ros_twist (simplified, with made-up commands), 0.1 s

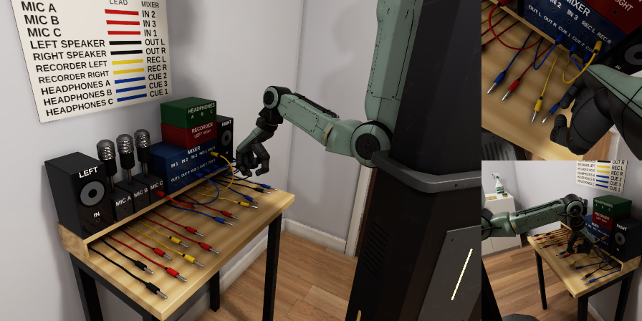R 395 171 98, -31 -13 -94, 73 60 -33, 5, tips 23 39 129, 24 73 131, 8 53 89, -14 49 79. Base. Camera -464 469 539, 88 -25 -39, -27 -96 2

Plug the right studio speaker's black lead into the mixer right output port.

twist: {linear: {x: 0.058, y: -0.037, z: -0.028}, angular: {x: 0.08, y: -0.26, z: 1.28}}
gripper: {position: 0.005}
thumb: {thumb_x: 0.000, thumb_y: 0.000, thumb_z: 0.000}
index: {index_x: 0.000, index_y: 0.000, index_z: 0.000}
middle: {middle_x: 0.000, middle_y: 0.000, middle_z: 0.000}
ring: {ring_x: 0.000, ring_y: 0.000, ring_z: 0.000}
cmd_vel: {linear: {x: 0.000, y: 0.000}, angular: {z: 0.00}}
